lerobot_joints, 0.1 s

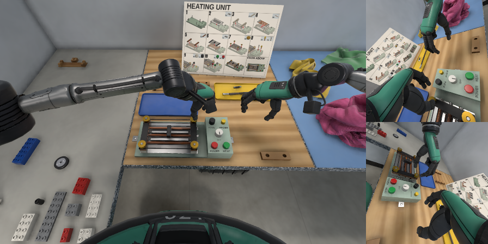R joints 69 76 -83 109 99 -43 -35, 442 -246 922, 0 0 -100, 53 85 0, 60, tips 15 9 124, 24 84 126, 7 84 125, -10 40 66, -22 39 59. L joints 70 28 -85 104 49 -58 35, 444 -61 919, -2 1 -100, -69 72 2, 36, tips 15 -21 125, 24 -72 126, 6 -73 125, -10 -41 66, -21 -39 60. Torso joints 317. Base. Head 0 52. Camera 99 -1 1362, 57 0 -82, 0 -100 0
{"right_j1.pos": 68.8, "right_j2.pos": 75.6, "right_j3.pos": -83.0, "right_j4.pos": 108.9, "right_j5.pos": 99.3, "right_j6.pos": -43.4, "right_j7.pos": -34.6, "right_grip.pos": 62, "right_thumb_x.pos": 15.0, "right_thumb_y.pos": 9.5, "right_thumb_z.pos": 124.2, "right_index_x.pos": 23.6, "right_index_y.pos": 84.2, "right_index_z.pos": 125.6, "right_middle_x.pos": 6.6, "right_middle_y.pos": 83.9, "right_middle_z.pos": 125.4, "right_ring_x.pos": -10.3, "right_ring_y.pos": 40.4, "right_ring_z.pos": 66.3, "right_little_x.pos": -21.6, "right_little_y.pos": 39.1, "right_little_z.pos": 59.4, "left_j1.pos": 69.7, "left_j2.pos": 28.3, "left_j3.pos": -85.1, "left_j4.pos": 104.2, "left_j5.pos": 49.4, "left_j6.pos": -57.7, "left_j7.pos": 34.8, "left_grip.pos": 38, "left_thumb_x.pos": 15.1, "left_thumb_y.pos": -20.8, "left_thumb_z.pos": 124.7, "left_index_x.pos": 23.9, "left_index_y.pos": -72.0, "left_index_z.pos": 125.7, "left_middle_x.pos": 6.3, "left_middle_y.pos": -72.6, "left_middle_z.pos": 125.2, "left_ring_x.pos": -10.1, "left_ring_y.pos": -40.6, "left_ring_z.pos": 65.6, "left_little_x.pos": -21.2, "left_little_y.pos": -38.7, "left_little_z.pos": 60.0, "t1.pos": 317.3, "forward.pos": 0.0, "left.pos": 0.0, "turn_left.pos": 0.0, "pan.pos": -0.1, "tilt.pos": 52.1}

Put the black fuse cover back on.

{"right_j1.pos": 69.5, "right_j2.pos": 80.0, "right_j3.pos": -82.9, "right_j4.pos": 114.5, "right_j5.pos": 96.6, "right_j6.pos": -42.7, "right_j7.pos": -28.6, "right_grip.pos": 62, "right_thumb_x.pos": 15.0, "right_thumb_y.pos": 9.7, "right_thumb_z.pos": 124.2, "right_index_x.pos": 23.6, "right_index_y.pos": 84.4, "right_index_z.pos": 125.6, "right_middle_x.pos": 6.6, "right_middle_y.pos": 84.0, "right_middle_z.pos": 125.3, "right_ring_x.pos": -10.4, "right_ring_y.pos": 40.7, "right_ring_z.pos": 65.6, "right_little_x.pos": -21.1, "right_little_y.pos": 39.2, "right_little_z.pos": 59.2, "left_j1.pos": 70.7, "left_j2.pos": 39.0, "left_j3.pos": -84.9, "left_j4.pos": 112.3, "left_j5.pos": 53.3, "left_j6.pos": -55.7, "left_j7.pos": 31.3, "left_grip.pos": 38, "left_thumb_x.pos": 14.7, "left_thumb_y.pos": -20.0, "left_thumb_z.pos": 124.4, "left_index_x.pos": 23.9, "left_index_y.pos": -72.1, "left_index_z.pos": 125.2, "left_middle_x.pos": 6.2, "left_middle_y.pos": -72.7, "left_middle_z.pos": 125.2, "left_ring_x.pos": -10.2, "left_ring_y.pos": -40.5, "left_ring_z.pos": 65.0, "left_little_x.pos": -20.9, "left_little_y.pos": -38.6, "left_little_z.pos": 60.0, "t1.pos": 317.6, "forward.pos": 0.0, "left.pos": 0.1, "turn_left.pos": 0.0, "pan.pos": -0.1, "tilt.pos": 52.0}
